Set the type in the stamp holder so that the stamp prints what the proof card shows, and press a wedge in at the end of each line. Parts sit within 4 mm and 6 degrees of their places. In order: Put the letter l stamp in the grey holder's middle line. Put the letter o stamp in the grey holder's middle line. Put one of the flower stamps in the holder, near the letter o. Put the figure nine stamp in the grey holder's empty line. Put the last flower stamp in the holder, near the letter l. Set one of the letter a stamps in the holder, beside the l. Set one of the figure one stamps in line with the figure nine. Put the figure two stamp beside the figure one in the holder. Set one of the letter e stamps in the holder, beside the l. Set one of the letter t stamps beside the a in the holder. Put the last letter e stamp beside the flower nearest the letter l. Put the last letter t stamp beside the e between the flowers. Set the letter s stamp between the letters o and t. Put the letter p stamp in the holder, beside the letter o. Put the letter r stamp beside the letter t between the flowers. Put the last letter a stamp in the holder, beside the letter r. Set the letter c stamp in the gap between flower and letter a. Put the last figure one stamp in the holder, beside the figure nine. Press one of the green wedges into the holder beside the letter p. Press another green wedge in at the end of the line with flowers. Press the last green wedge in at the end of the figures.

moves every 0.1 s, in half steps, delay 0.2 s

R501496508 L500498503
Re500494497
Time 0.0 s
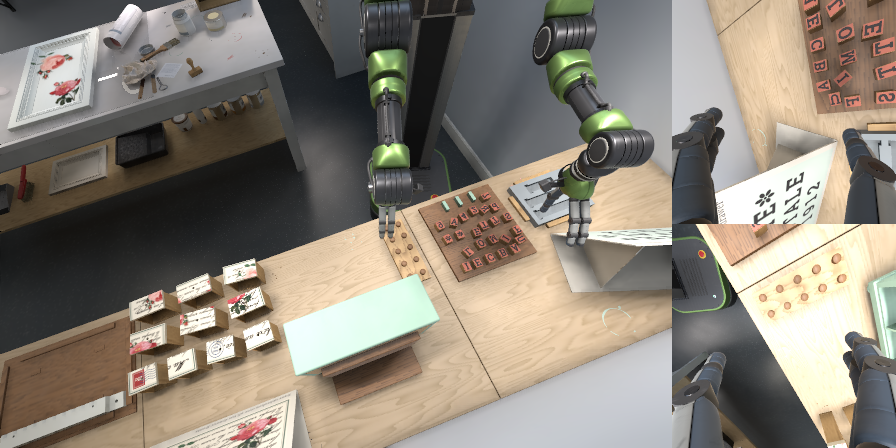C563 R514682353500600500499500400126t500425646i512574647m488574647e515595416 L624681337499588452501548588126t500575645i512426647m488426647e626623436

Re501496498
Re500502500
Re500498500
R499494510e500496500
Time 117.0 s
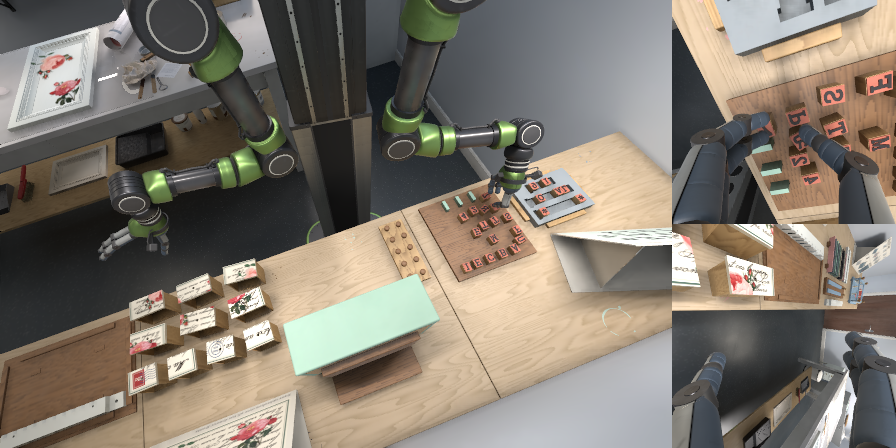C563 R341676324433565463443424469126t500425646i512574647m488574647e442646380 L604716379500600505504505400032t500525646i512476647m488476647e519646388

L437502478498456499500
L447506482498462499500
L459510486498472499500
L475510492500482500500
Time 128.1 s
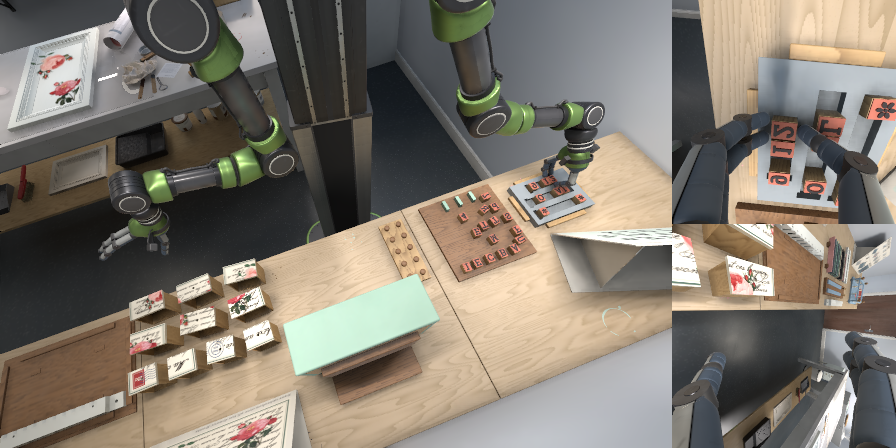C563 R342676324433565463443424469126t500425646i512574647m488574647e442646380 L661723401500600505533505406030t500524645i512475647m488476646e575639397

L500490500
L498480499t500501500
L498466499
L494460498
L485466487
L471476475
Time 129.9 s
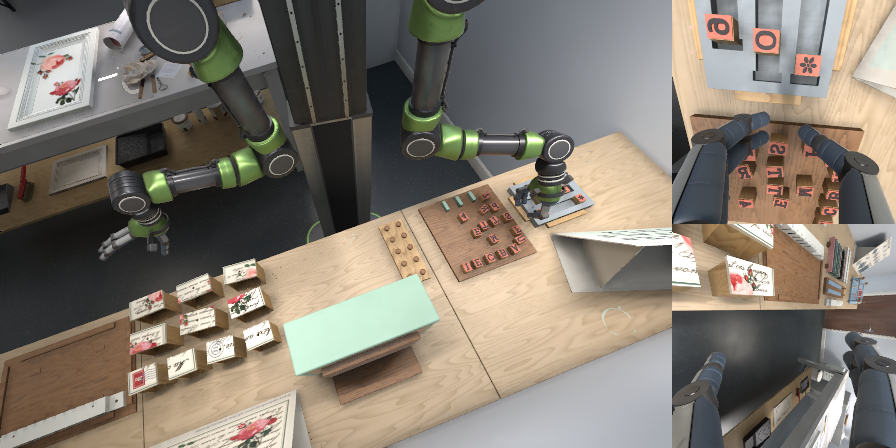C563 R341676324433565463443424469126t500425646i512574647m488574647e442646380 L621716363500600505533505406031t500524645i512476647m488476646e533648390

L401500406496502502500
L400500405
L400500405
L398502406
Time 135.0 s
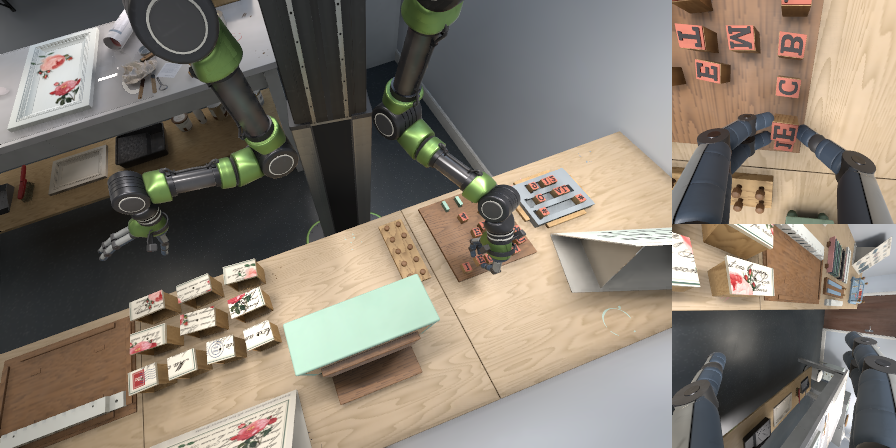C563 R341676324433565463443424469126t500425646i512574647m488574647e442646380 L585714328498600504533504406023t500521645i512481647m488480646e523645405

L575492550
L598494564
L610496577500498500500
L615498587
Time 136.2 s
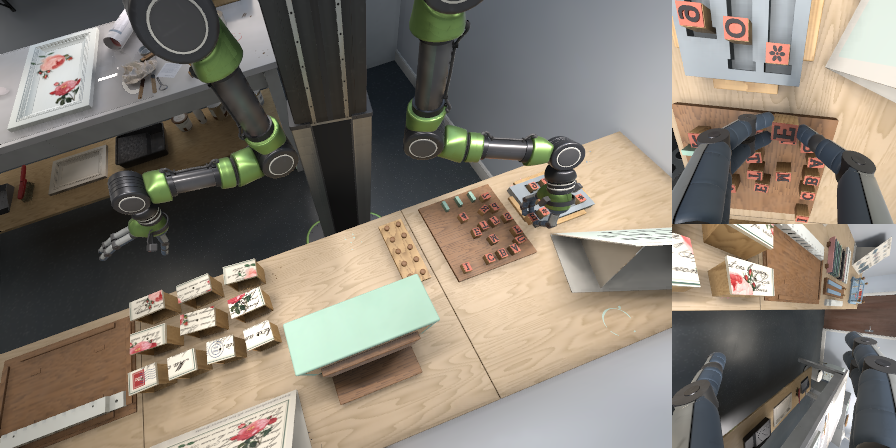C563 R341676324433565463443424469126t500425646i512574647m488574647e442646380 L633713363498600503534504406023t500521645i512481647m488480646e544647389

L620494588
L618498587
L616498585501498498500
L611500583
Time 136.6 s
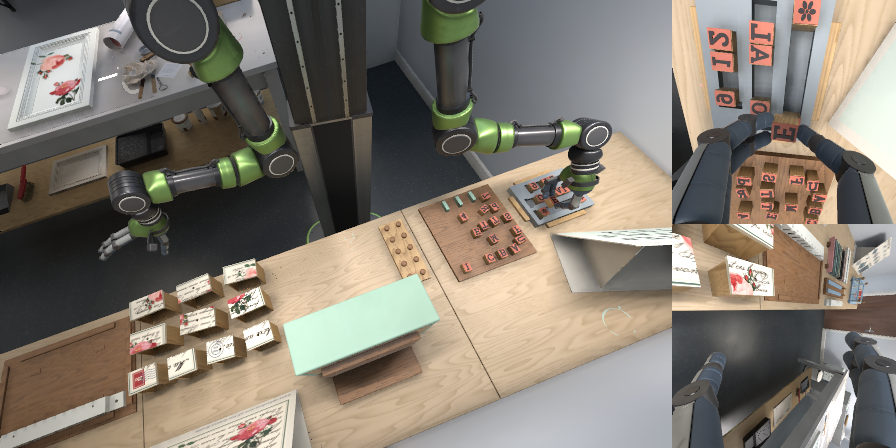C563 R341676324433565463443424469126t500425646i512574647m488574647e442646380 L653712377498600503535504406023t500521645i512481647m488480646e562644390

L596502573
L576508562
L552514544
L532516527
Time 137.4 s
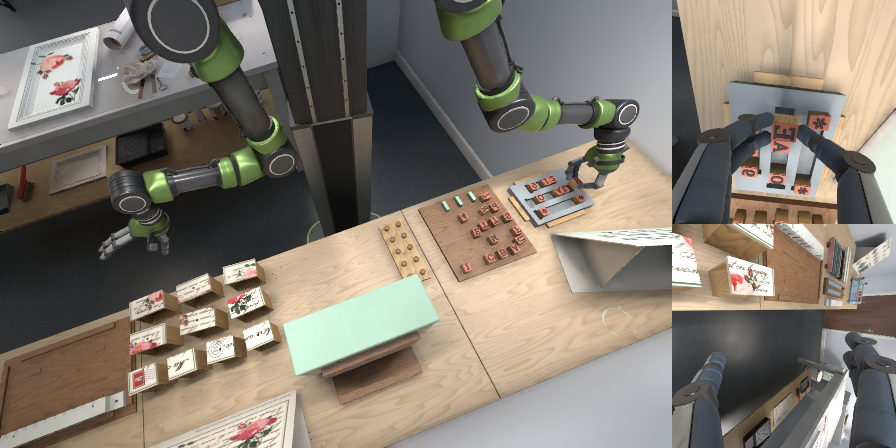C563 R342676324433565463443424469126t500425646i512574647m488574647e442646379 L673716392499600504536504407023t500521645i512481647m488480646e586634396

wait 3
L497498500
L496498499
hold
hold
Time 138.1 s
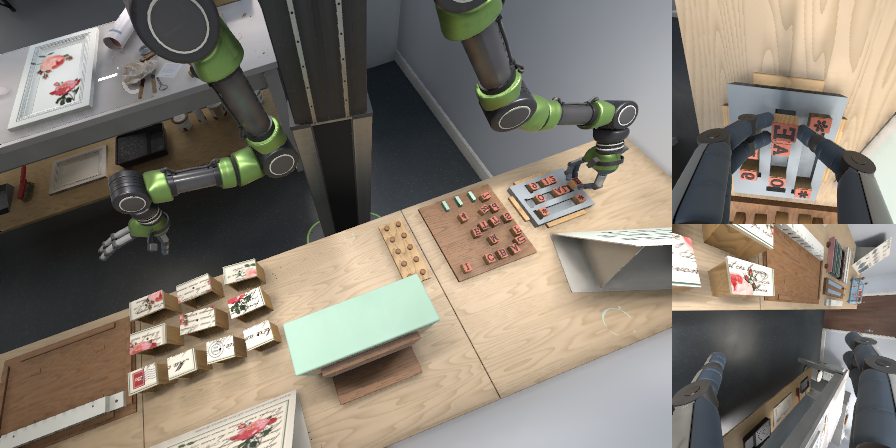C563 R342676324433565463443424469126t500425646i512574647m488574647e442646380 L673716392499600504536504407023t500521645i512481647m488480646e586634396

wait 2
L496500502501498498500
L495502503503496497500
L496506502
L497508500504498498500
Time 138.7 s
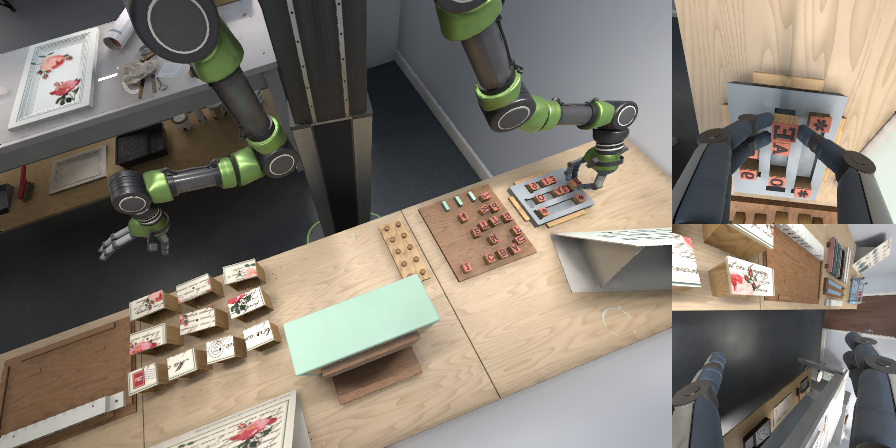C563 R342676324433564463443424469126t500425646i512574647m488574647e442646380 L673716393499600504536504407023t500521645i512481647m488480646e586634396

L500508500506500500500
L498510499507500501500
L497512497509500502500
L496512499510500503500
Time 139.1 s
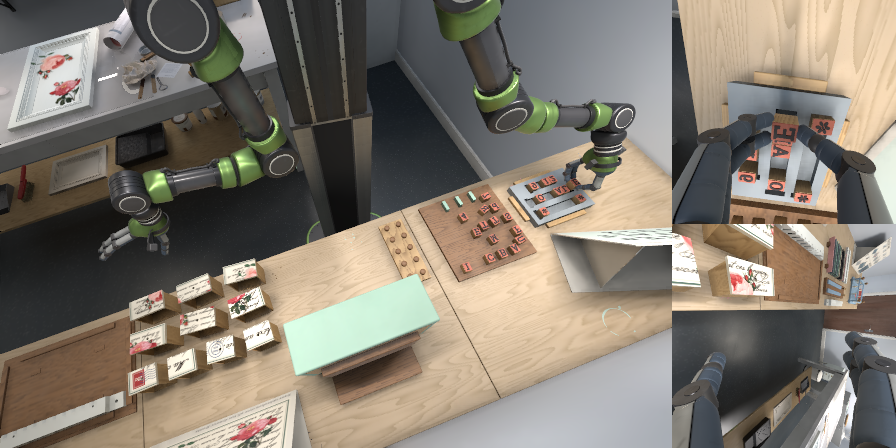C563 R342676324433565463443424469126t500425646i512574647m488574647e442646380 L673718393500600507537506407023t500521645i512481647m488480646e586634395

L497510497513500503500
L497508497512500505500
L498506496509500502500
L498504499
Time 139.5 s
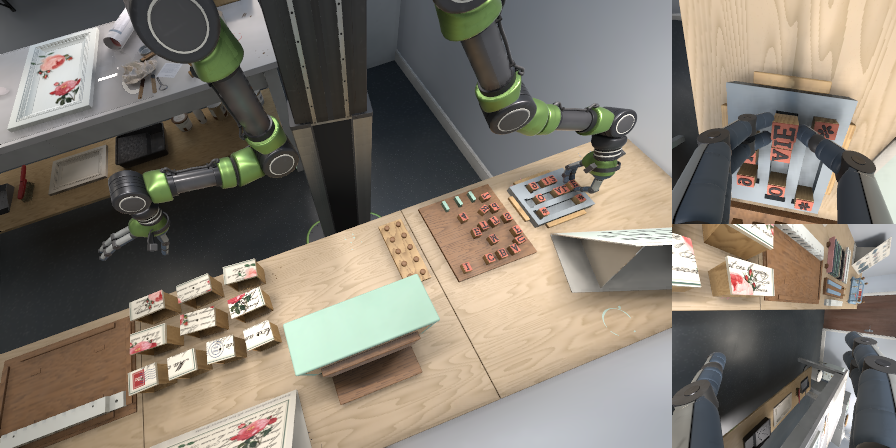C563 R342676324433565463443424469126t500425646i512574647m488574647e442646380 L673720392498599513537512408023t500521645i512481647m488480646e587634394

L500504500
L500502500
L498500499
L498500499
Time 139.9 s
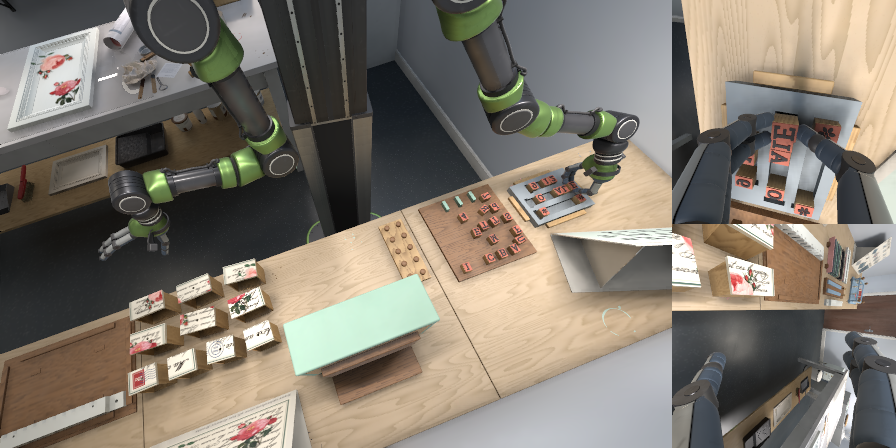C563 R342676324433565463443424469126t500425646i512574647m488574647e442646380 L673721392497599515537515408023t500521645i512481647m488480646e588633393

L498500499496500499500
L499502502493500499500
L497504503490500497500
L498506506488500495500
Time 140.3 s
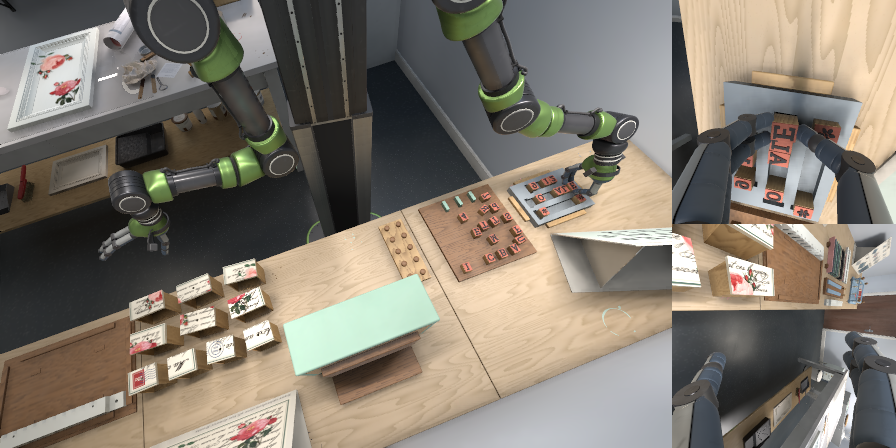C563 R342676324433565463443424469126t500425646i512574647m488574647e442646380 L673721392497599514537514408023t500521645i512481647m488480646e588633394

L495506506487500494500
L495502506488500495500
L496502505
hold
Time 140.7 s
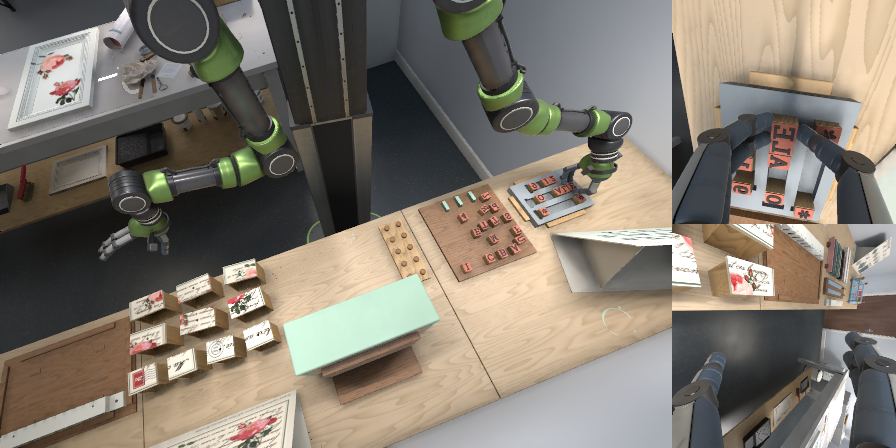C563 R342676324433565463443424469126t500425646i512574647m488574647e442646380 L673723392500600507537506407023t500521645i512481647m488480646e587633395

L497500503
hold
hold
hold
hold
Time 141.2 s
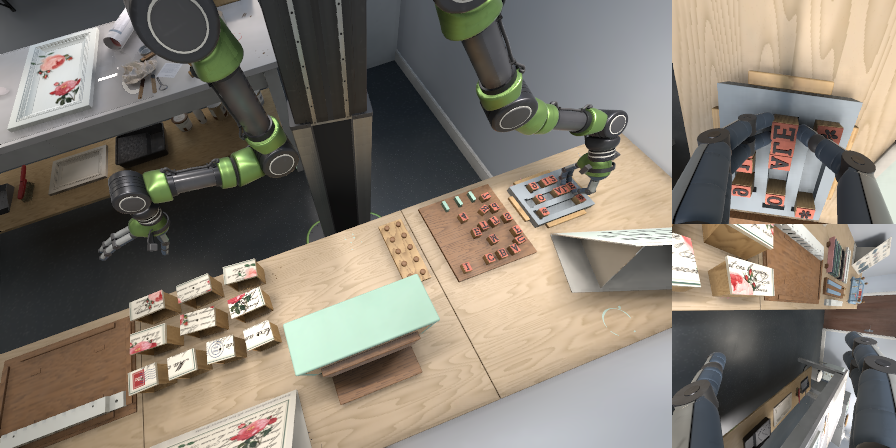C563 R342676324433565463443424469126t500425646i512574647m488574647e442646380 L673723393500600506537505407023t500521645i512481647m488480646e587633396

L497500503
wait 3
Lt500495499i500506498m500504499
Lt500498500i500502500m500501500
Lt500501500i500499500m500499500
Lt500502500i500498500m500498500
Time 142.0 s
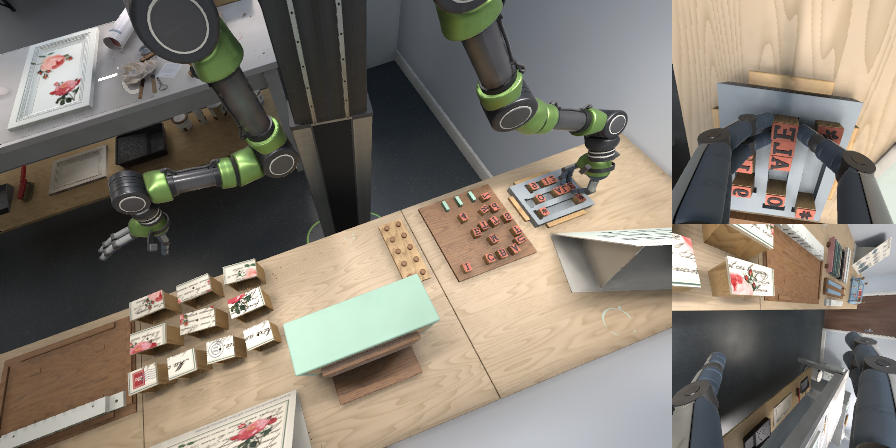C563 R342676324433565463443424469126t500425646i512574647m488574647e442646380 L673723393500600506537505407024t500522645i512481647m488480646e587633396

Lt500502500i500497500m500497500
hold
hold
hold
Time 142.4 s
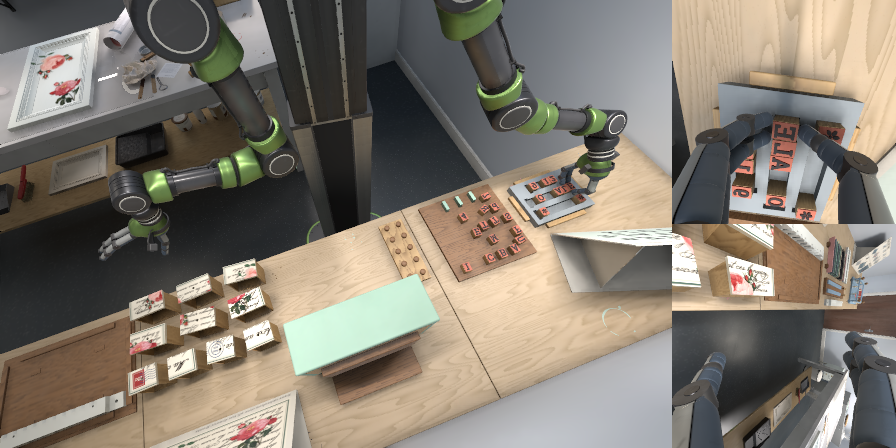C563 R342676324433565463443424469126t500425646i512574647m488574647e442646380 L673723393500600506537505407029t500524645i512478647m488477646e587633396

hold
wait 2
Lt500500499
L498498499
hold
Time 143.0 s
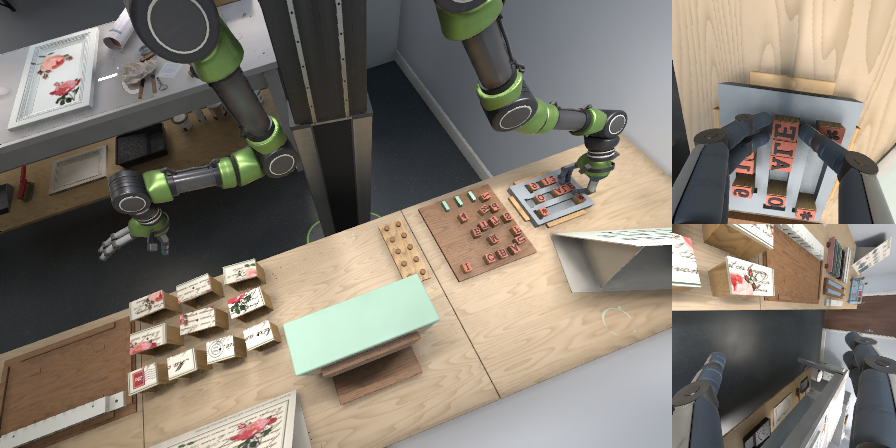C563 R342676324433565463443424469126t500425646i512574647m488574647e442646380 L673723393500600506537505407029t500524645i512478647m488477646e587633396

Li500498500
Lt500500501
hold
hold
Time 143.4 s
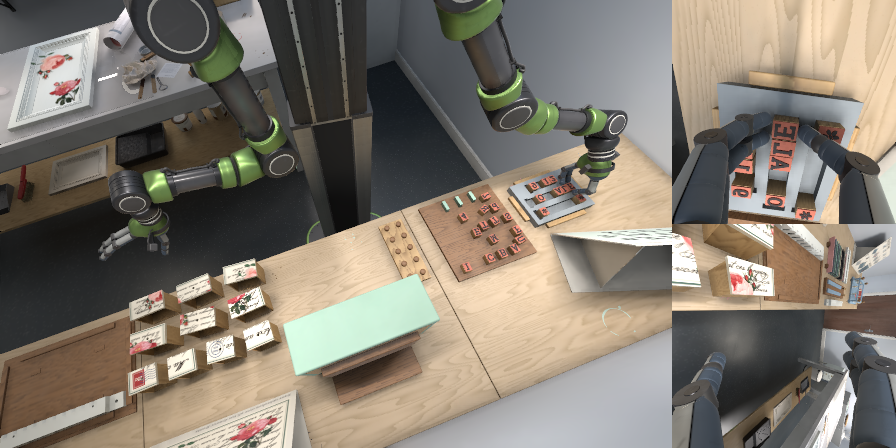C563 R342676324433565463443424469126t500425646i512574647m488574647e442646380 L673723393500600506537505407030t500524645i512477647m488477646e587633396

hold
L498488499
L498478499t500501500
L497466497
L494460498m500499500
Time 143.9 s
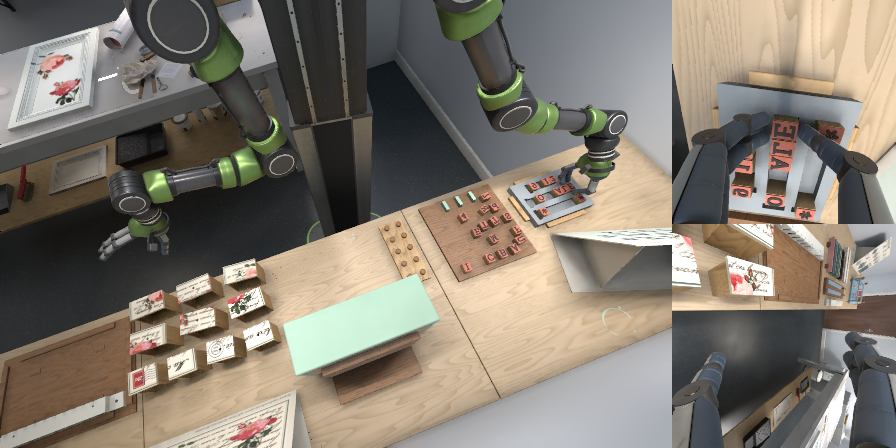C563 R342676324433565463443424469126t500425646i512574647m488574647e442646380 L673722393500600506537505407030t500524645i512476647m488477646e586634396

L480464493i500500499
L463472487
L438484477497502500500
L416492469
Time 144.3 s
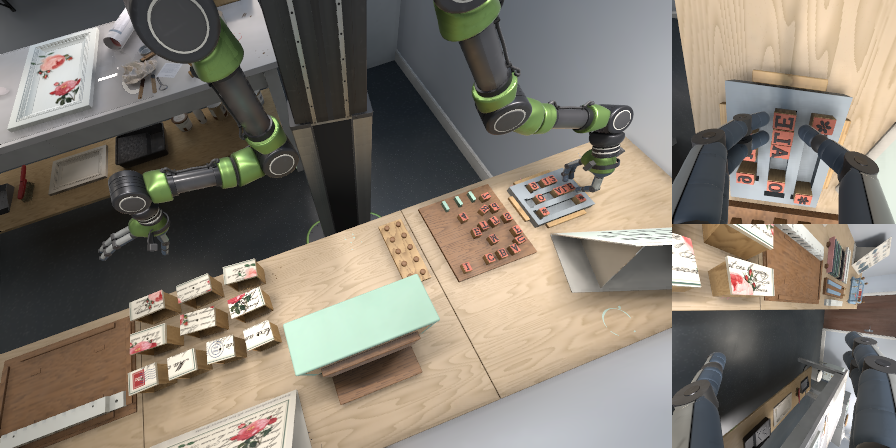C563 R342676324433564463443424469126t500425646i512574647m488574647e442646380 L671716391501600506537505407031t500525645i512476647m488476646e582637395

L396496456
L381496449499502502500
L375498444
L371498446499502502500
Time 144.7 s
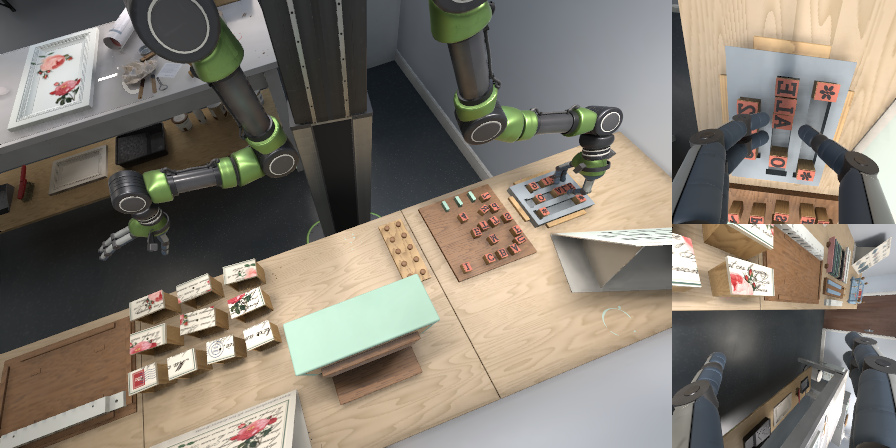C563 R342676324433564463443424469126t500425646i512574647m488574647e442646380 L659716386501600505536504407031t500525645i512476646m488476646e565643392

L369500447499502502500
L368500449499502502500
L369500450
L369500450499502502500
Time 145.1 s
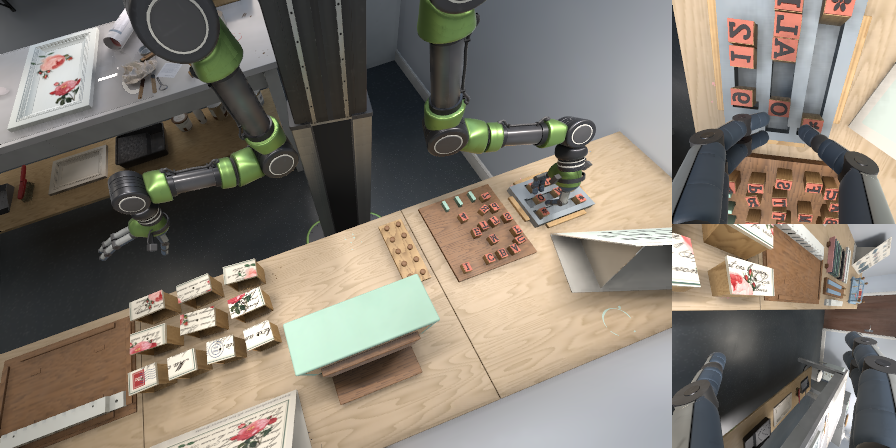C563 R341676324433565463443424469126t500425646i512574647m488574647e442646380 L636715376500600505535504407031t500525645i512476646m488476646e544647389

L371500448
L372502447497504500500
L378504449
L385506453497504503500
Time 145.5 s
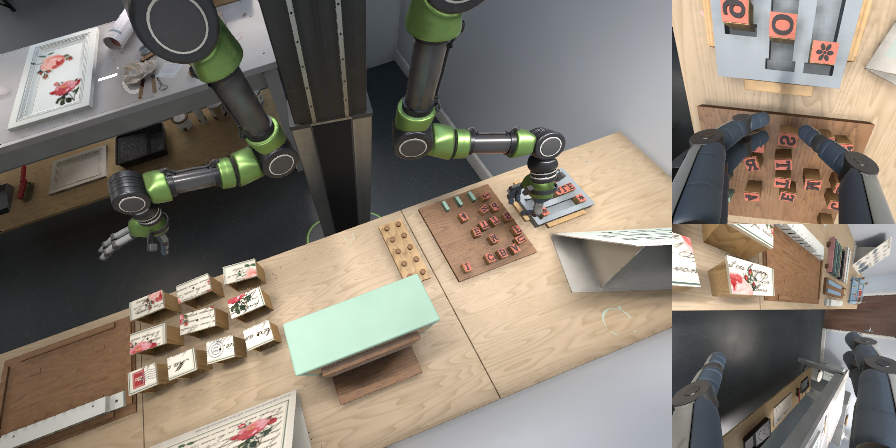C563 R341676324433565463443424469126t500425646i512574647m488574647e442646380 L618715369500600504535504406031t500525645i512476646m488476646e525647391

L404506461
L428508471
L456508481
L477508491
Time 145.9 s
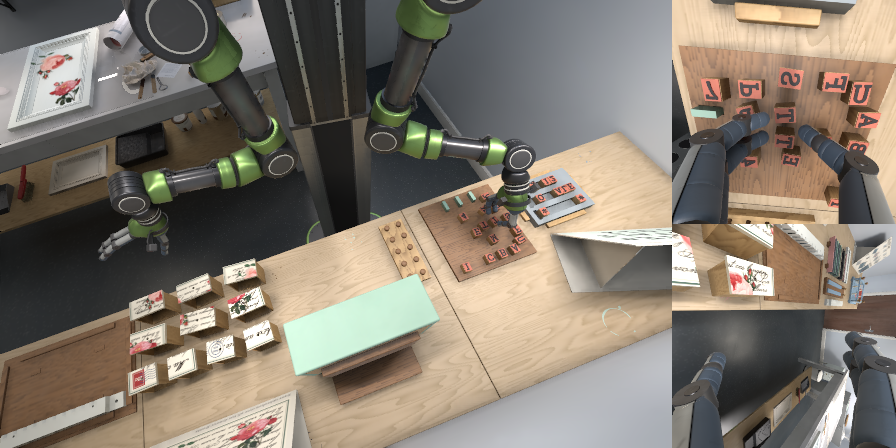C563 R341676324433565463443424469126t500425646i512574647m488574647e442646380 L600716361499600504533504406031t500525645i512476646m488476646e512644396

hold
hold
hold
hold
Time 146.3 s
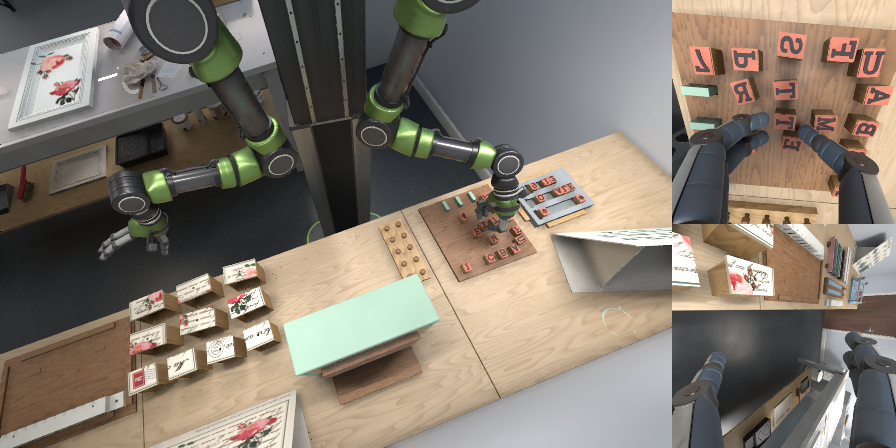C563 R341676324433565463443424469126t500425646i512574647m488574647e442646380 L596717359499600503533504406031t500525645i512476646m488476646e510643397

hold
hold
L502502501
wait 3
L502508501
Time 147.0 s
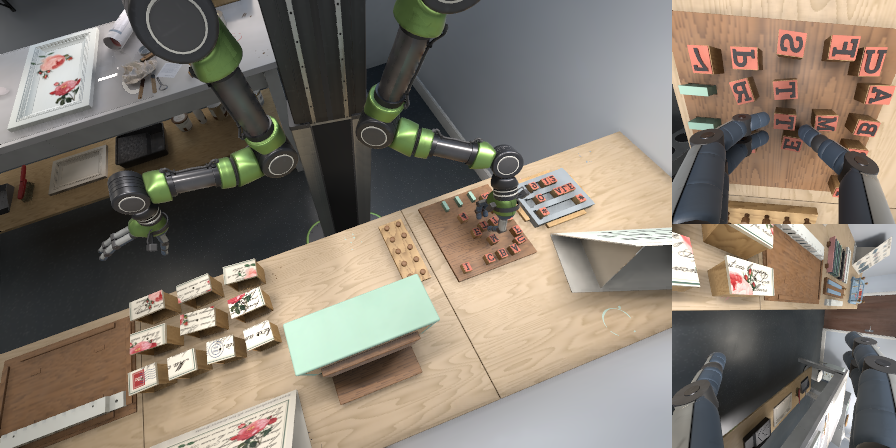C563 R341676324433565463443424469126t500425646i512574647m488574647e442646380 L596718359499600503533504406031t500525645i512476646m488476646e510643397

L500516503500498500500
L499526502
L499528502
L499526502
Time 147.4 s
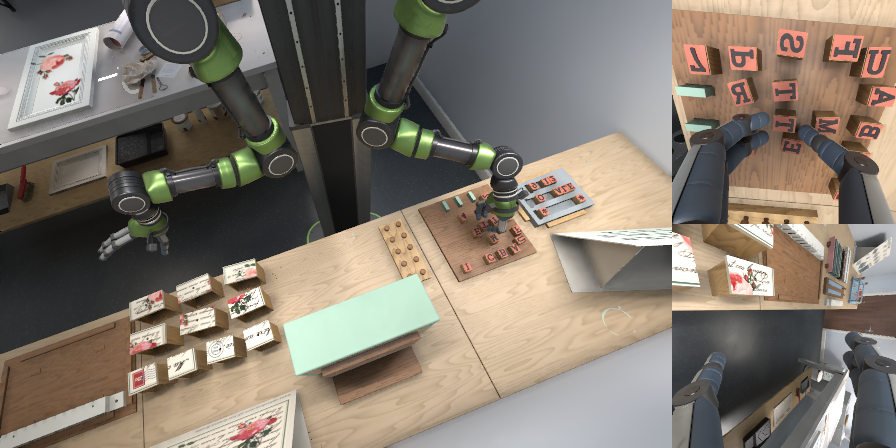C563 R341676324433565463443424469126t500425646i512574647m488574647e442646380 L596720359499600503533504406031t500525645i512476646m488476646e511644397

L502520501
hold
L502506501
hold
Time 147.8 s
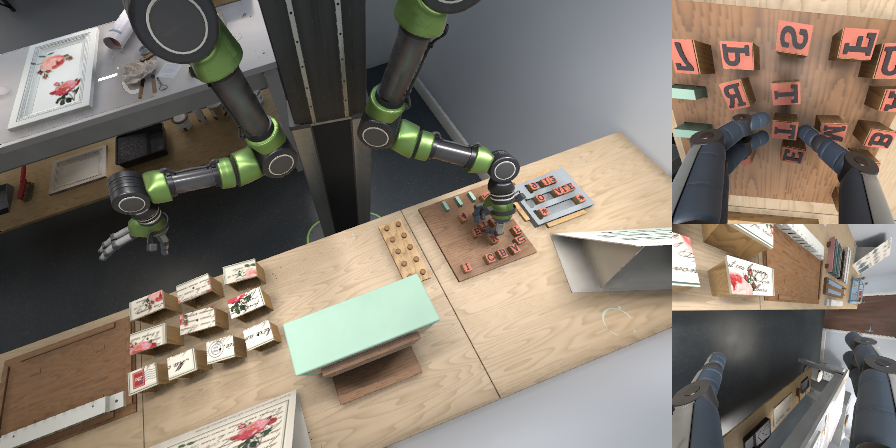C563 R341676324433565463443424469126t500425646i512574647m488574647e442646380 L596724359499600503533504406031t500525645i512476646m488476646e511644397

hold
Lt500496500i500504500m500504500
Lt500495500m500505500
Lt500495500i500504500
Lt500501500i500505500m500501500
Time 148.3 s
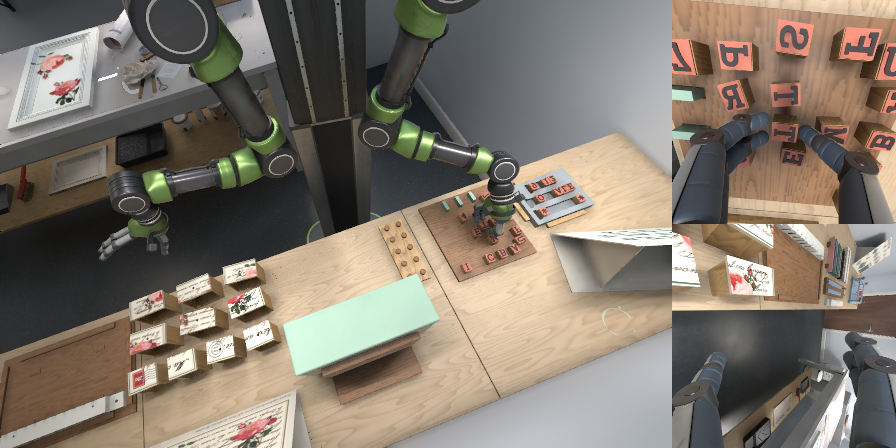C563 R341676324433565463443424469126t500425646i512574647m488574647e442646380 L596724359499600503533504406026t500522645i512478646m488479647e512644397

Lt500497499i500502499m500502499
Lt500494498i500504499m500505499
Lt500490497i500505498m500506498
hold
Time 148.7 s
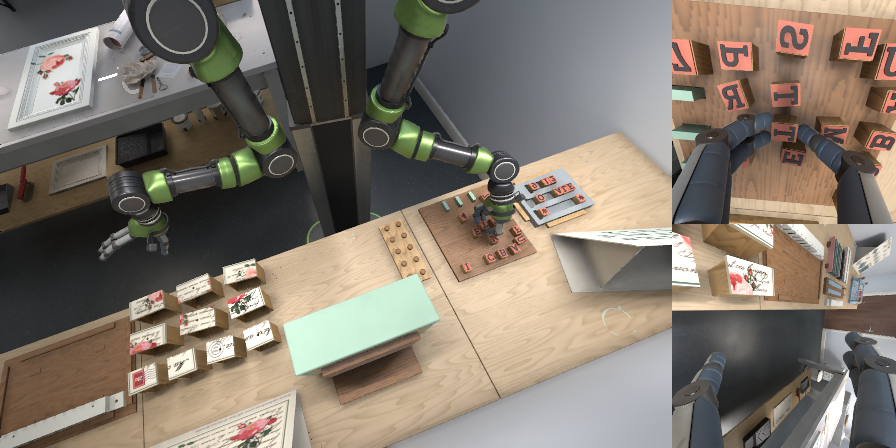C563 R341676324433565463443424469126t500425646i512574647m488574647e442646380 L596724359499600503533504406025t500522646i512480647m488479646e512644397

Li500506498m500507498
hold
hold
L499490502
L499478502
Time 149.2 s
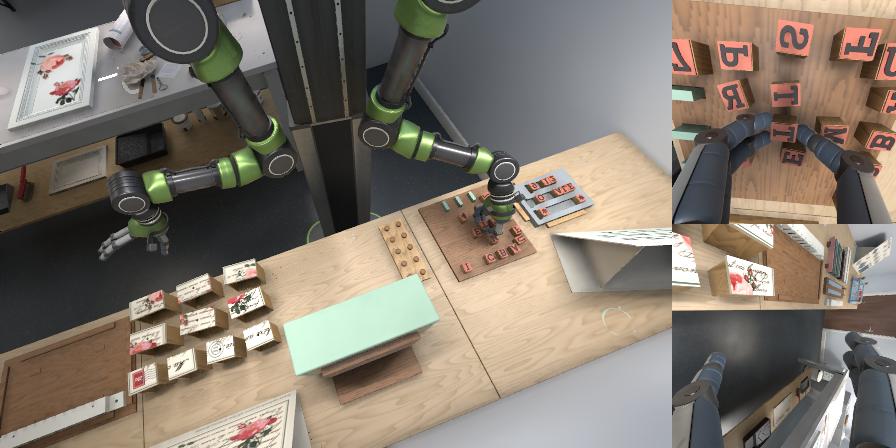C563 R341676324433565463443424469126t500425646i512574647m488574647e442646380 L596724359499600503533504406023t500520645i512480646m488480646e512644397

L499462502
L502452501
L505450504
L510456506
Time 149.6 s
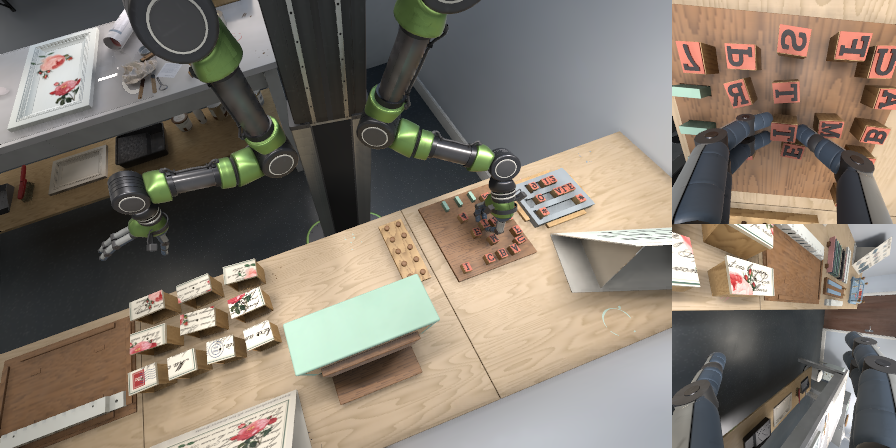C563 R341676324433565463443424469126t500425646i512574647m488574647e442646380 L596719359499600503533503406023t500520645i512480646m488480646e510643397

L528472513
L549484520
L575494529
L596498539
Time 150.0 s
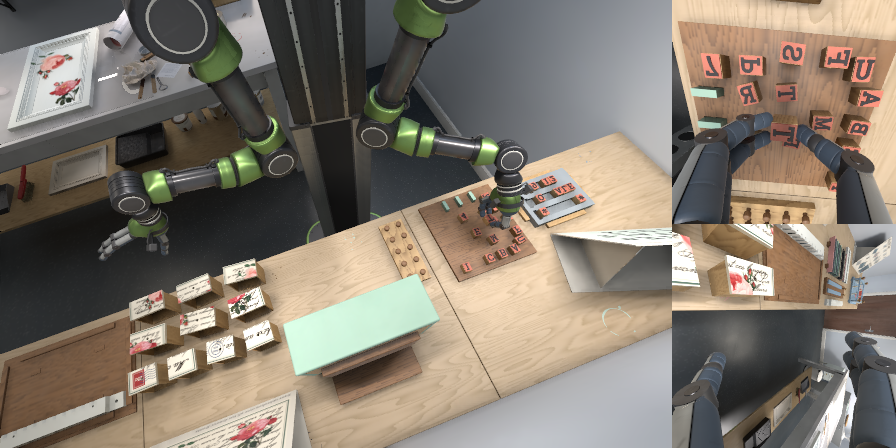C563 R341676324433565463443424469126t500425646i512574647m488574647e442646380 L599714361499600503533503406023t500520645i512480646m488480646e512644395

L609500548
L615500553
L620500557501498498500
L623498556
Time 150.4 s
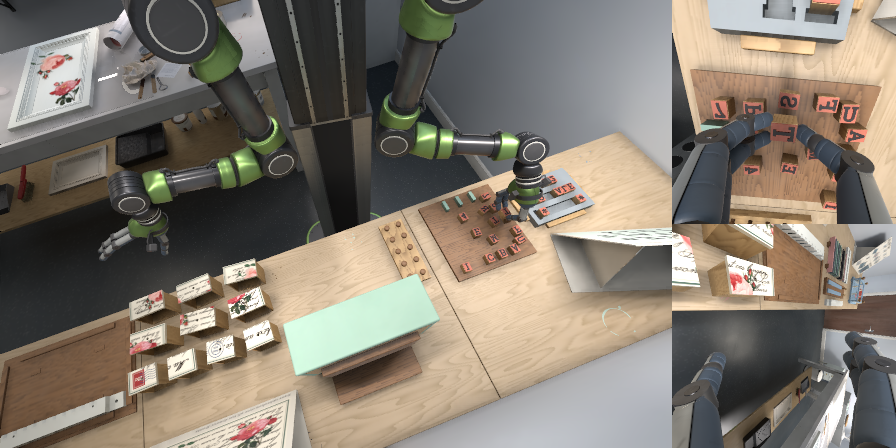C563 R341676324433565463443424469126t500425646i512574647m488574647e442646380 L615714368499600503533503406023t500520645i512480646m488480646e525647390

L623498556
L622500554
L619500554
L615500550
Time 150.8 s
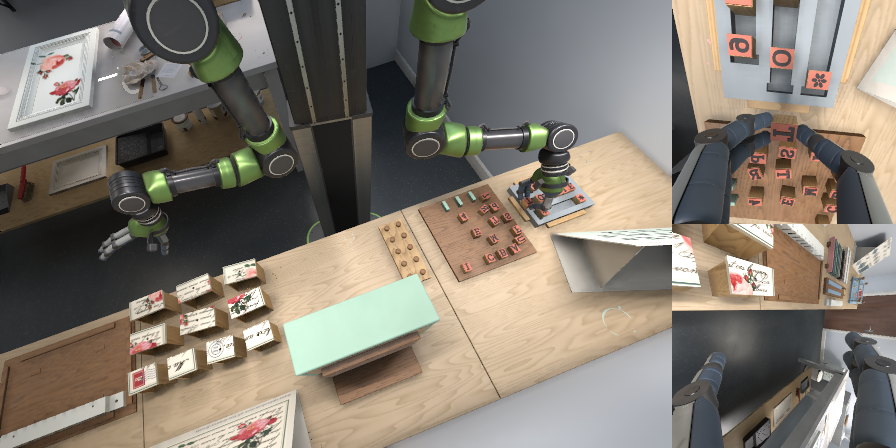C563 R341676324433565463443424469126t500425646i512574647m488574647e442646380 L637714377499600503534503406023t500520645i512480646m488480646e544647389

L600502545
L580508539
L553516527
L528522516
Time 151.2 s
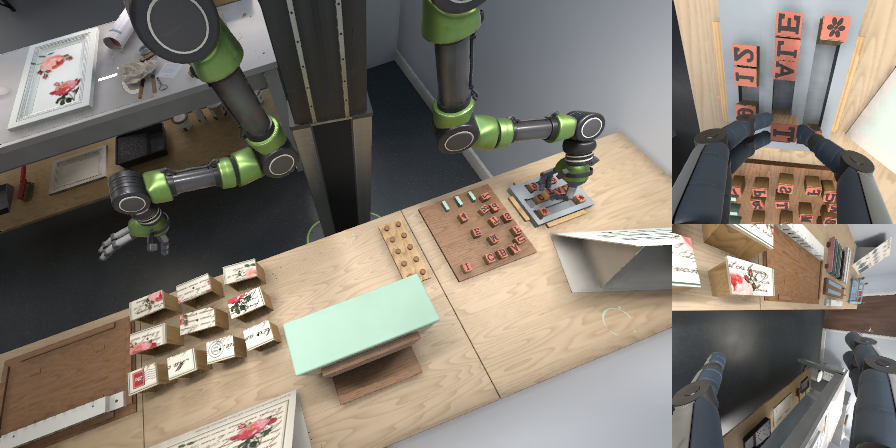C563 R342676324433565463443424469126t500425646i512574647m488574647e442646380 L652715384499600503534504406023t500520645i512480646m488480646e562644391

L511522509
L502520504
hold
hold
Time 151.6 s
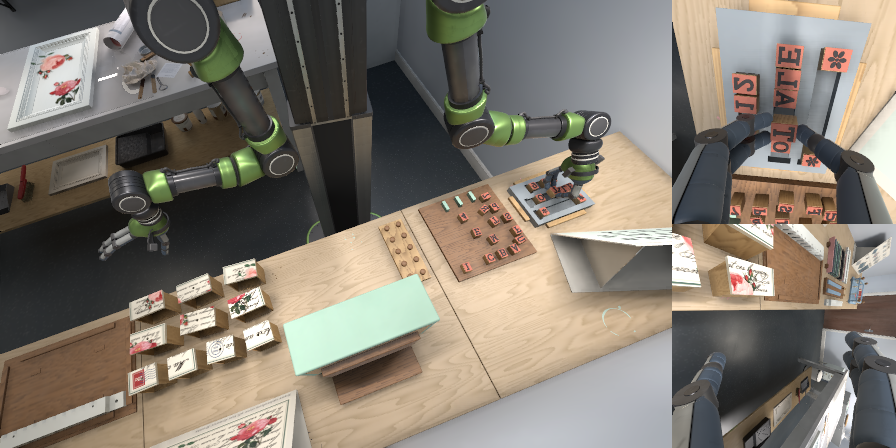C563 R342676324433565463443424469126t500425646i512574647m488574647e442646380 L655718386499600504534504406023t500520645i512480646m488480646e566643392

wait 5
L497498500
hold
hold
hold
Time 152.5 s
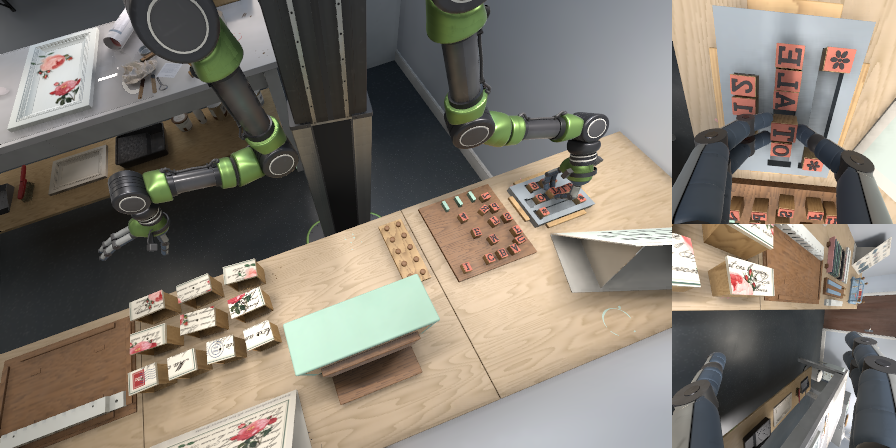C563 R342676324433565463443424469126t500425646i512574647m488574647e442646380 L655719386499600504534504406023t500520645i512480646m488480646e566643392

hold
L502502501506500502500
L502504501513498503500
L503506500517500504500
L501508498517500504500
L501506498
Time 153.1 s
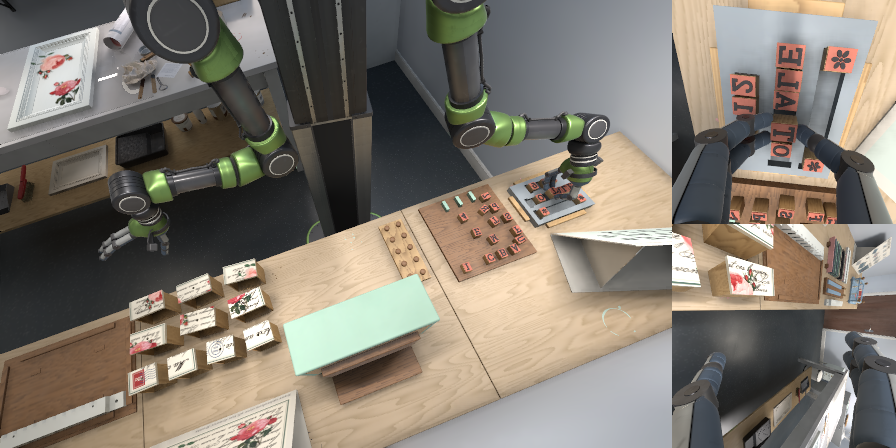C563 R341676324433565463443424469126t500425646i512574647m488574647e442646380 L656719386498600507535508406023t500520645i512480646m488480646e567643392

L498506499
hold
L500502500
L500500500
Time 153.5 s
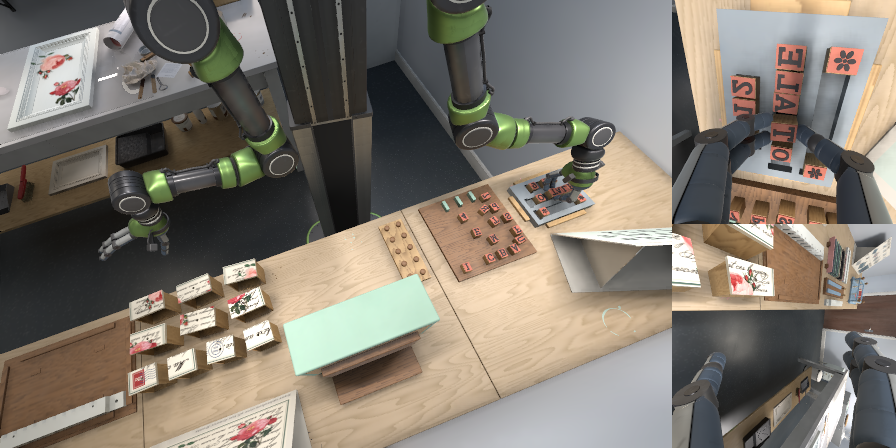C563 R342676324433565463443424469126t500425646i512574647m488574647e442646380 L656721386496599514534514407023t500520645i512480646m488480646e569642391

L500500500
L497500500498500499500
L497502503494500498500
L496506505490500497500
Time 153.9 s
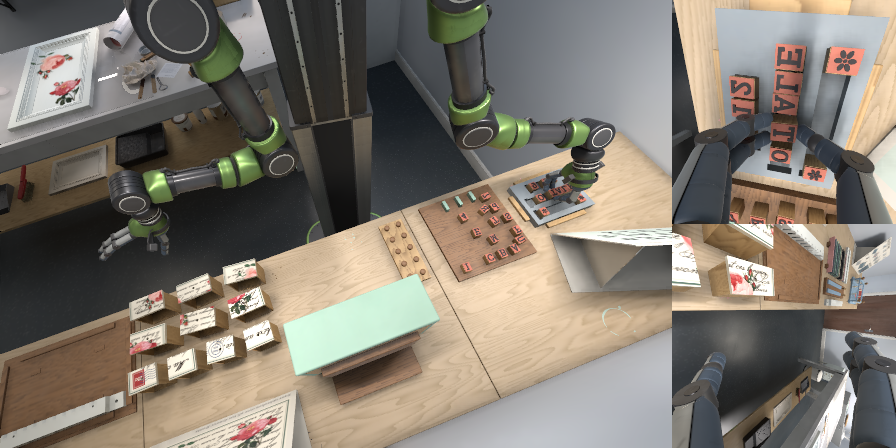C563 R342676324433565463443424469126t500425646i512574647m488574647e442646380 L656721386496599514534514407023t500520645i512480646m488480646e569642391

L498506506488500495500
L498508506488500495500
L496506505488500495500
L499504504
